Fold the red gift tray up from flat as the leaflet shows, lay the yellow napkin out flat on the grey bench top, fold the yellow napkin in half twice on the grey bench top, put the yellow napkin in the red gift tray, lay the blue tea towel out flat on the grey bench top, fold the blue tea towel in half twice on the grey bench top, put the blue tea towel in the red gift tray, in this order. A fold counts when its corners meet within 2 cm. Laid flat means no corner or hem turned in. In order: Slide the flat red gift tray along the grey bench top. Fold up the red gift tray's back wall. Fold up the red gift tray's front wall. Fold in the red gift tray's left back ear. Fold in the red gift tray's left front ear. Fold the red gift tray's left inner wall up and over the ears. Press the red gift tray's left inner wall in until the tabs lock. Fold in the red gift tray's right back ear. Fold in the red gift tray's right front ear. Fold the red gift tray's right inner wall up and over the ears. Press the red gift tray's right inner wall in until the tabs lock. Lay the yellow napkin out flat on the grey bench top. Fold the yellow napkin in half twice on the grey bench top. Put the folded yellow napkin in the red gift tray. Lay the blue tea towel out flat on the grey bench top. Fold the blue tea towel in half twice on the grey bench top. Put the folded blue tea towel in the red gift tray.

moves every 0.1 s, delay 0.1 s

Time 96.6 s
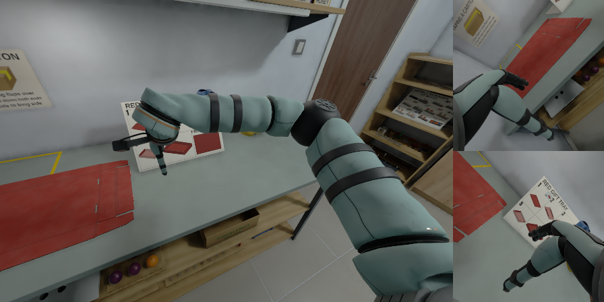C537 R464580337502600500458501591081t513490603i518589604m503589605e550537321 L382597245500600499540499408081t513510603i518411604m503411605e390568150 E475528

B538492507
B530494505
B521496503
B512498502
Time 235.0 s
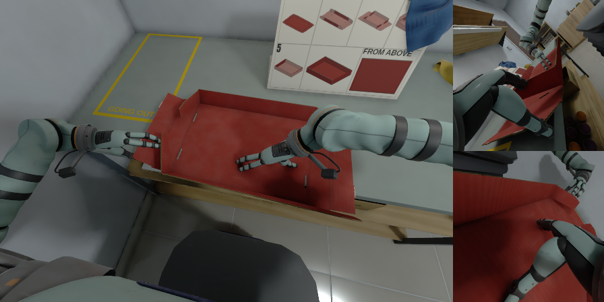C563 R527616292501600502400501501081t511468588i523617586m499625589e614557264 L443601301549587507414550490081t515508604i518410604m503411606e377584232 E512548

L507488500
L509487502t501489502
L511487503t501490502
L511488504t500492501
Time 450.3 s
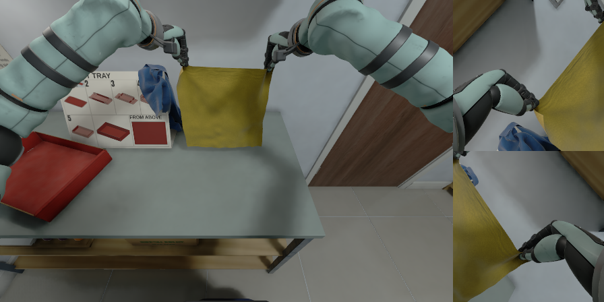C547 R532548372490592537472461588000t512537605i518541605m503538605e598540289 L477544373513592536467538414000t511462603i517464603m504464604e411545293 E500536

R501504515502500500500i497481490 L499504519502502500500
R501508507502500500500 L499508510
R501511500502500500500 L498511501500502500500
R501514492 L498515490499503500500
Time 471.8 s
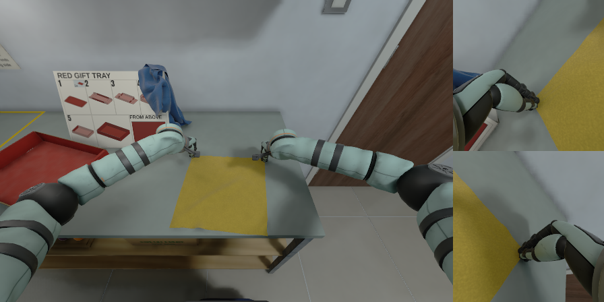C547 R540631357502600500497500600000t512539605i519542605m503538605e597570287 L471630363500600500480500402000t511461604i518460605m503461606e413582286 E500536

R500493506501500500500t503522490i497485492 L500493505
R500495513502499500500i499484493 L500494509501500500500t504479491i498514493m499508495
R499497517502498501500t501499500i501500500m500503500 L500496512502499499500t501500500i500498501m498496500
R499497518502498501500t501497500m500504500 L499497513502498499500m498496500
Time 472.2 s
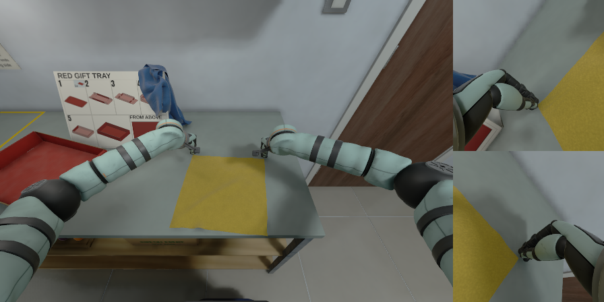C547 R540629363501600502496498600000t512539605i518542606m504538605e595570288 L471628368500600501481501402000t512463605i518459605m505462605e415581287 E500536

R500497518502499500500i500499500 L500497514502498500500
R501498518502499500500 L500498514502499500500
R501498518503498500500t501505499i499496499m500500499 L499498513503499500500t501498499i500502499
R500498517503498500500t501510496i499492497m500498499 L499498513503498500500
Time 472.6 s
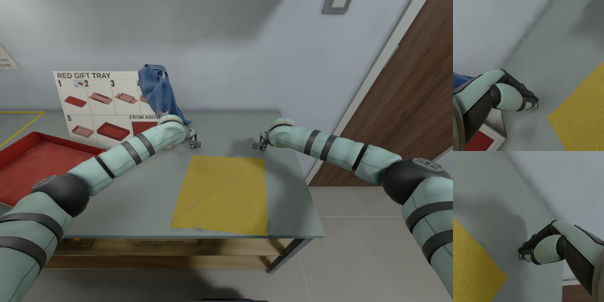C547 R540629371501600504493496600000t512537605i518543606m504540604e590570290 L470628374501600504483504402000t512463605i518457606m504459605e420580289 E500536

R500498513i499493497 L499498511
R500497509502500500500t501506498i499495498m500499500 L500498507501499500500t501496498i500502499m500500499
R500497504t501502499i499498499m500501500 L500498503
Rt502503499 L500498500501500500500t502494498i499503499m500501499
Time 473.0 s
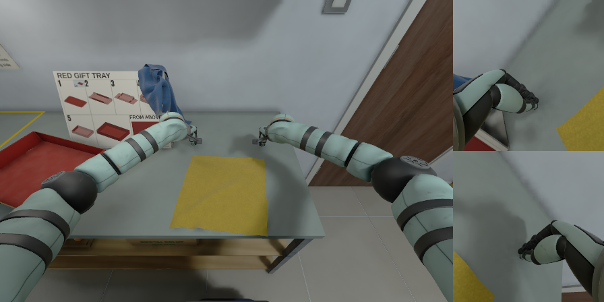C547 R540629376501600506492494600000t511537604i518541605m503540604e587570291 L470628378500600505485505401000t511464605i518459605m504459605e423579291 E500536

Rt502506498i499497499m500499500 Lt502490496i499505498m500502499
Rt502511496i499494497m500498499 Lt503487495i499507497m500503499
Rt502512496
Rt502509497i499495498m500499499 Lt503488496
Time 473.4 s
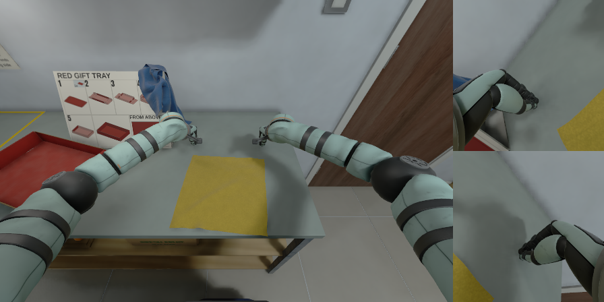C547 R540629376501600507493493599000t511537604i518540605m503540604e587570292 L470628378501600506485506401000t511462604i518461604m503459605e423579291 E500536

Lt503494498i499502499m500501499
Rt503507498i500497499m501499500 Lt502497499i499500500m500501500
Lt502498500
Lt503491497i500504499m501502499
Rt502504499i499498499m500499500 Lt503493498i500503499
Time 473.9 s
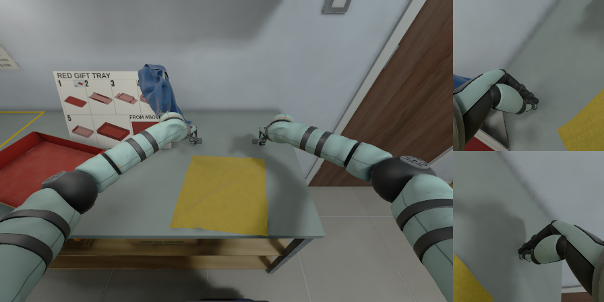C547 R540629376501600507493493599000t512537605i518541605m504541605e587570292 L470628378501600506485506401000t511463604i518459605m503459605e423579291 E500536

Rt501502499i499499499m499500500 Lt502496499i500501500m500500499
Rt501503499 Lt502495498i499503499m500501499
Ri500498500 Lt502494498i499504498m500502499
Rt502506498i500497499m500499499 Lt502493497i499505498
Lt503488496i499508497m500504499
Rt502509497i499494498m501498499 Lt503485494i499510496m501505498
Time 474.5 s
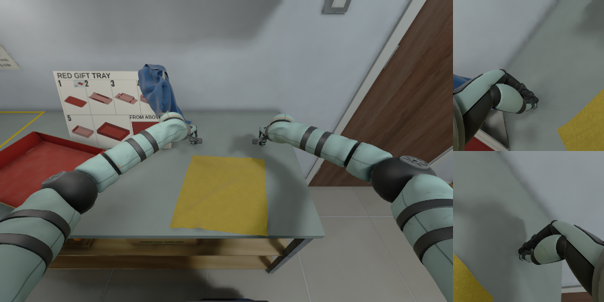C547 R540629376501600507493493599000t512537604i518542606m503541605e587570292 L470628378501600506485506401000t511462604i517458605m503458605e423579291 E500536

Rt502510496i499492497 Lt503487495i499510496
Ri499493497 Lt502497499i500503499m500501499
Rt502507498i499495498 Li500503499
Rt501503499i499498499m500500499 Lt502496499m500502499
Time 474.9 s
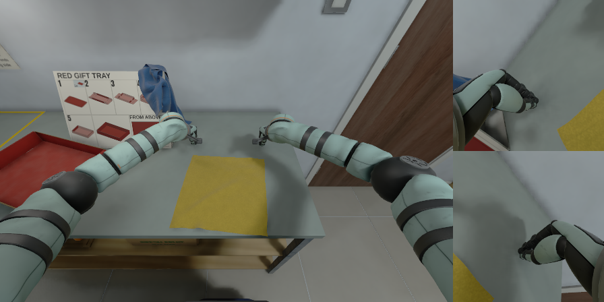C547 R540629376501600507493493599000t512538604i519541605m504541605e587570292 L470628378501600506485506401000t511461604i518459605m504458606e423579291 E500536

Rt502502500m500499500 Lt502494498i499504498
Rm500499500 Lt502495498
Rt502506498i499497499 Lt502494498i499505498
Rt501503499i499500500m500501500 Lt503488495i499509496m500505497
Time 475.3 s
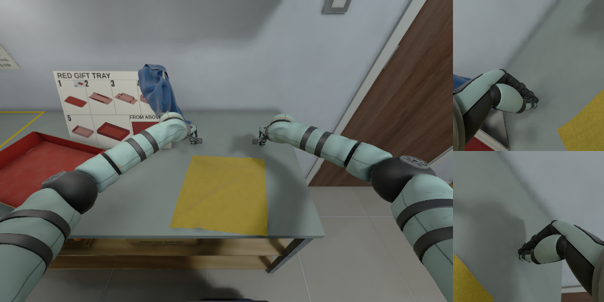C547 R540629376501600507493493599000t511536605i518541605m504541605e587570292 L470628378501600506485506401000t511462604i518458605m504458606e423579291 E500536

Rm500501500 Lt503486494i499511496
Rt502504498i500498499m500499499 Lt503487495i499510496
Rt502507498i500496499
Rt502509497i500494498m500497499 Lt503495499i499504499m501502499
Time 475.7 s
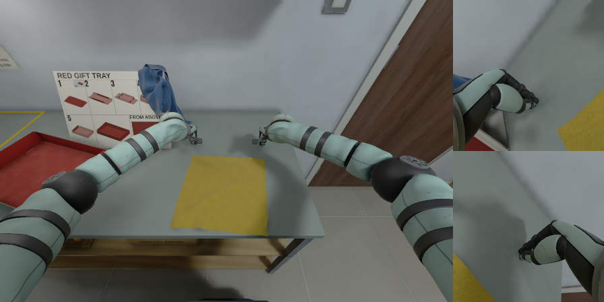C547 R540629376501600507493493599000t511536604i518541605m503541605e587570292 L470628378501600506485506401000t510461604i517461604m503458605e423579291 E500536

Rt503512496i499493497m500497498 Lt503498499i500501500
Rt502508497i499495498m500498499 Lm501502499
Rt502504499i499497499m500499500 Lt503496499
Rt502510496i499493497m501497499 Lt503491497i499506498m500504498
